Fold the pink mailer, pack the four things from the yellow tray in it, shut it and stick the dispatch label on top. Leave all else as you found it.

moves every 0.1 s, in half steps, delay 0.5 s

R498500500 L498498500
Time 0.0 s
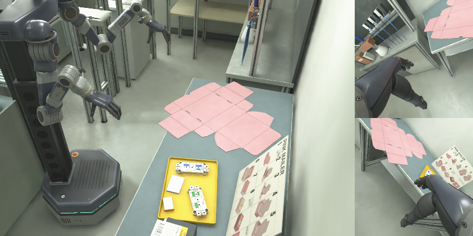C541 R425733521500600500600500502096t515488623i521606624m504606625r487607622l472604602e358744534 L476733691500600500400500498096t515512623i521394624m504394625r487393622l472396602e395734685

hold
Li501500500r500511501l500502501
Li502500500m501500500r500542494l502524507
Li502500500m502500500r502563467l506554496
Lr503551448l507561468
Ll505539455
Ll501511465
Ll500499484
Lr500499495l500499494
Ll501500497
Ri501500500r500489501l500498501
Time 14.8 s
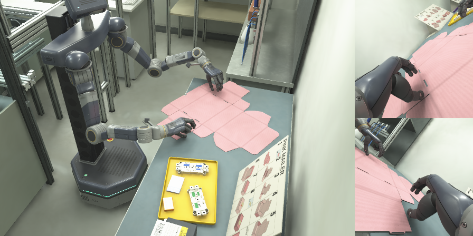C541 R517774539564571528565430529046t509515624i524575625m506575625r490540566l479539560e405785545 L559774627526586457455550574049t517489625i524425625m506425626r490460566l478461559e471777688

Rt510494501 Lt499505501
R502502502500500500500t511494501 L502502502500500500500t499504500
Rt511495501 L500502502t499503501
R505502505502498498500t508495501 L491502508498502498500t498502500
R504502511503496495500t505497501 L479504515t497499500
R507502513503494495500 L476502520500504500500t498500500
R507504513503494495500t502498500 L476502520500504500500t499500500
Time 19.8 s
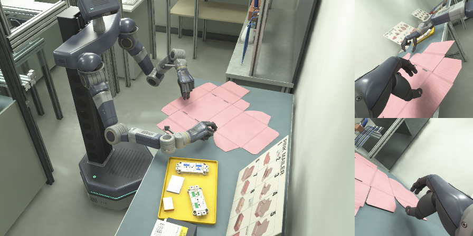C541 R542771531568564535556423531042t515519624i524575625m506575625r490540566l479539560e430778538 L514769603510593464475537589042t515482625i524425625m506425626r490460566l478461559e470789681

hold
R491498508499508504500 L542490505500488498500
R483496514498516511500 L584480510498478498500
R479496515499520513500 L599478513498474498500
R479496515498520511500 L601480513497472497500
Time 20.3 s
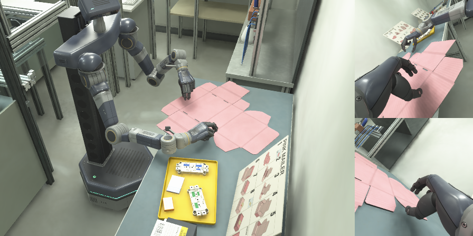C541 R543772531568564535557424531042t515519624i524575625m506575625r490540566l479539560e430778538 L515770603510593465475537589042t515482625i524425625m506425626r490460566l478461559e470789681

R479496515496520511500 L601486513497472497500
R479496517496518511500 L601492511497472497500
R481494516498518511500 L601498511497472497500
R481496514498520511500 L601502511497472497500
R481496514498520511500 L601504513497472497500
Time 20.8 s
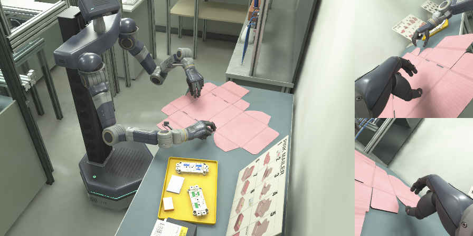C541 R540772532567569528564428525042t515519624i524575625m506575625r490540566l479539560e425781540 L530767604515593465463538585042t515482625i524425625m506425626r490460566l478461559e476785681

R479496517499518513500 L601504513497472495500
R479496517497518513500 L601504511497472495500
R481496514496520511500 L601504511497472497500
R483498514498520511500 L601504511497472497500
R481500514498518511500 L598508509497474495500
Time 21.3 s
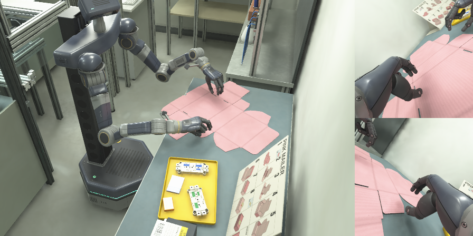C541 R535771536563576514575436514042t515519624i524575625m506575625r490540566l479539560e419786543 L559765607525592469443540572042t515482625i524425625m506425626r490460566l478461559e485778678

R483508514498516511500 L582528509497478497500
R485518516498514509500 L557550506499482496500
R490524510497508507500 L529550504
R497524505 L506536501
R498514502500500500500 L498518500
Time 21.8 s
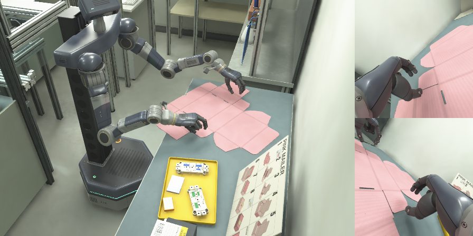C541 R530771539556583502583444500042t515519624i524575625m506575625r490540566l479539560e418789547 L588767610535590474428543554042t515482625i524425625m506425626r490460566l478461559e493768673

hold
Rt500497500 Lt500502500
hold
R502506502t500496500 L498512500t500503500
R504508507500498500500t500495501 L490514502
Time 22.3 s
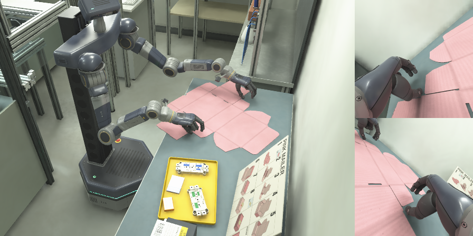C541 R526776542550587495586450492040t515520624i524575625m506575625r490540566l479539560e416791552 L602776612540589478423546544040t515480624i524425625m506425626r490460566l478461560e495764669

R503510512500494500500 L482514504500502500500
R504510509500488500500t501495501 L479512507500506500500t500506501
R506510501500486500500 L477510509500510500500t501508501
R509510494502484500500t504494501e497490478 L472508514500514500500t501510501
R510512492502480498500t504495501 L467508519500516502500t501512501
R514512489501478496500 L464510522500518502500t500514502
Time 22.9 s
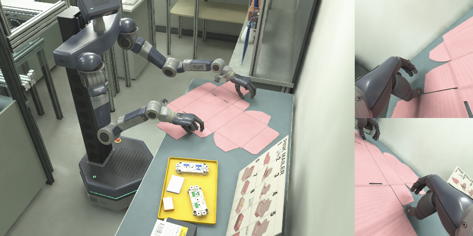C541 R526776542550586495586450492040t514520624i524575625m506575625r490540566l479539560e417791552 L601776612540589478423546544038t515478624i524425625m506425626r490460566l478461560e495765670

R515514486501478494500 L460512523500520500500t499514502
R515514484500478492500t498498501 L458514521498522500500t499515502e481524535
R515514486502480489500t495498501 L454514522498524502500t499516501
R515512486503480487500t492497501 L452514523500524502500t499517501
R512510487503480485500t490496500 L451514521500522502500t499518501
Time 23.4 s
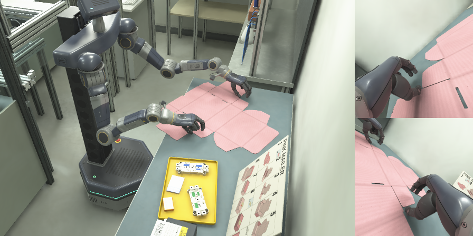C541 R527775542551586502586449504043t517517624i524575625m506575625r490540566l479539560e416789547 L595776614539588473428547551035t516475623i524425625m506425626r490460566l478461560e492770674

R512510487502482483500t489495500 L451514519500522502500t499519501
R512508487504482483500t489493500 L449514519500524500500t500519501
R510506488506482480500t490492500 L447514518500524500500t500520501
R508506490506484480500t491491500 L448514517498522502500t501520500
R509506492504486483500t492490500 L454514514499518504500t502521500
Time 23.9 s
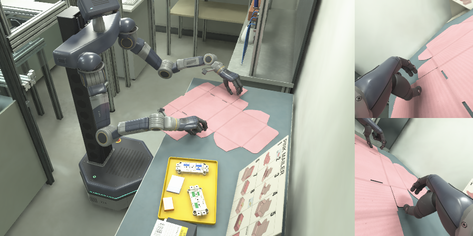C541 R530775540555582515580443520040t522520625i524575625m506575625r490540566l479539560e417786542 L583776621534587465440549563037t515477624i524425625m506425626r490460566l478461560e487776682

R507506494505490487500t493489500 L463516510500514502500t503521500
L478516505500510502500t504520500
R503506497501498496500t494489500
Rt494489501 Lt505520501
Rt495489501
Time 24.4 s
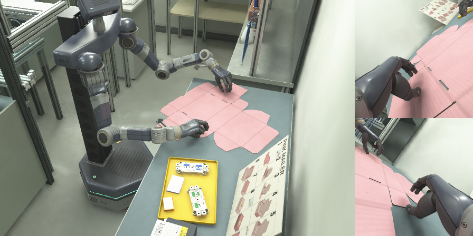C541 R533775537564571530564429529039t515522624i524575625m506575625r490540566l479539560e420785542 L570775626527586457455551573039t513479624i524425625m506425626r490460566l478461560e481781688

R503504497498502500500 L496512499t506519501
R502488500497504505500 L503482497503496503500
R498472500496504509500t495489500 L515454495503490503500
R494472499493506516500 L532456487503480505500t501505500
R492482500492508520500t503503500 L541480481506474509500t497488500
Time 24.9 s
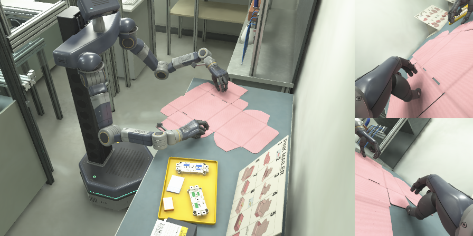C541 R533775537566567534560426530041t514520624i524575625m506575625r490540566l479539560e421784542 L566775627525586456459551576041t513481624i524425625m506425626r490460566l478461560e481781688

R492492500492510520500t505508500e498482474 L546498478508470510500t497484500
R494498501492510520500t505508500 L551502479510468510500t497487499
R496500501492510522500 L553502478510470510500
R496500501491510523500t501503500 L551502479508470510500
R496500501490510521500 L551502479508468509500t500499500
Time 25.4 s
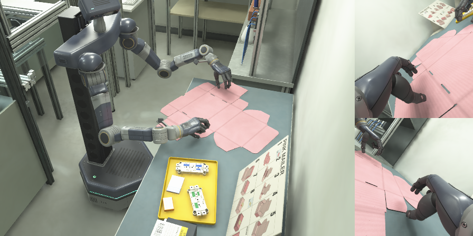C541 R533771537560575528568434530051t509509625i524575625m506575625r490540566l479539560e421782538 L572768625526588461448547572057t518497625i524425625m506425626r490460566l478461560e487776686

R494500501492508520500 L551502479510468508500
R494502501492508522500 L551504479510468510500
R496502501491510523500 L551506479510470510500
R496502501491510523500 L543522482508474509500
R496500501492508520500 L534538487506478507500
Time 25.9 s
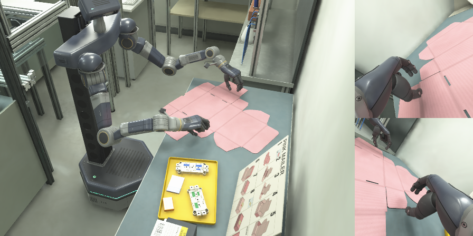C541 R532771536547586518582450527043t515518625i524575625m506575625r490540566l479539560e421778533 L585769620525594475427535559042t515482624i524425625m506425626r490460566l478461560e494768680

R496500501494506511500 L519542494505486503500
L502534500502496500500
R498498502 L486520503
L477516505
L475514507500502500500
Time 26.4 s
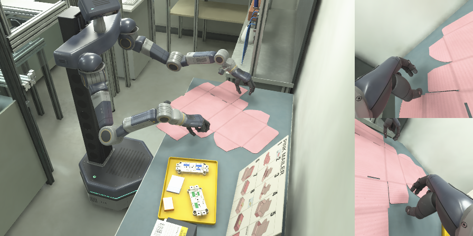C541 R530772536529595508593470523042t515519625i524575625m506575625r490540566l479539560e426771528 L599772614520597490411523539042t515482624i524425625m506425626r490460566l478461560e501752668

L474512512500504502500t502508501
L469510517500506502500t502511502
L465510518500508502500t501513502
L463510520500508502500t500514502
L463512520500508502500t499516502e487528527
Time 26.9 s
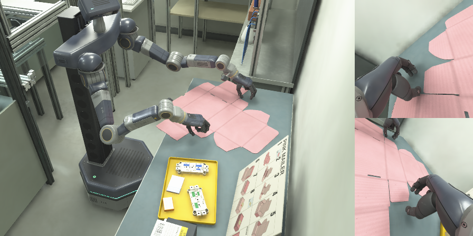C541 R529772536524597505595476521042t515519625i524575625m506575625r490540566l479539560e427769527 L600778614520598493408521534035t514475623i524425625m506425626r490460566l478461560e501753666

L475512516t499516501
Lt499516501
Lt499516501
L495514505t498516501
Lt498516501
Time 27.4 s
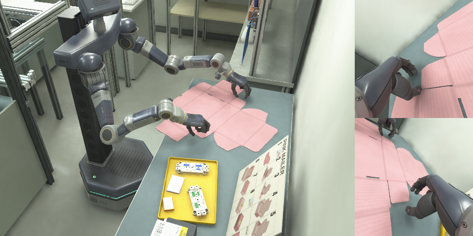C541 R530772535524597505595475521042t515519625i524575625m506575625r490540566l479539560e427769527 L593778617520598491411522539035t516475624i524425625m506425626r490460566l478461560e497761671

Lt498517501
R499498504
R499498506 Lt498517500
Lt498517500
hold
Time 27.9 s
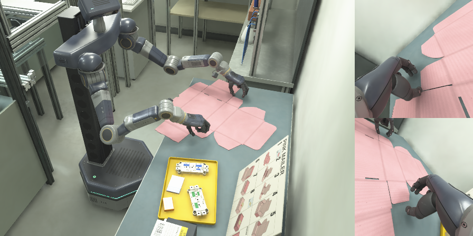C541 R530773535524597505595475521042t515519625i524575625m506575625r490540566l479539560e427769527 L590778618520598491411522541039t516479624i524425625m506425626r490460566l478461560e497763674

Lt497517500
hold
R500498500 L488516509502502502500t497517500
R500498500500498502500 L478516513502506502500
R500498500 L467516517500512502500
R500500500500500500500 L456516522500516502500t498516500
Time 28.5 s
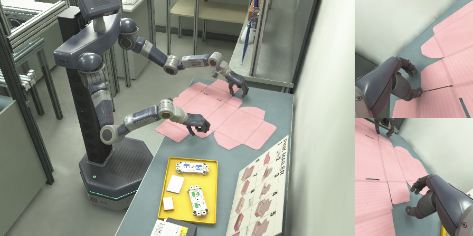C541 R530772536524597505595475521042t515519625i524575625m506575625r490540566l479539560e427769527 L590777618520598490411522541041t516481624i524425625m506425626r490460566l478461560e497763674

R498504502 L446516524500516500500
R498506502 L442516525500518500500t499515500
R498506502 L440514525500520502500t500515500
R500506502 L440514525500520502500t501514500
R500508502 L440514525500520500500t502512500
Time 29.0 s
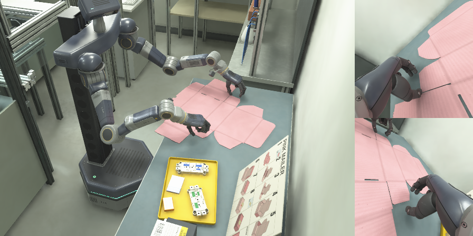C541 R530773535523597505595476521042t515519625i524575625m506575625r490540566l479539560e427769527 L584777620520597489415522547043t514483624i524425625m506425626r490460566l478461560e494767678

R498510502 L442514523500520500500t503510500
R498510502 L445514522498518502500
R498512502 L453514520498516502500t504511501
R498514502 L462512514500514502500t504512501
R498512500 L470512511500510502500t505512501
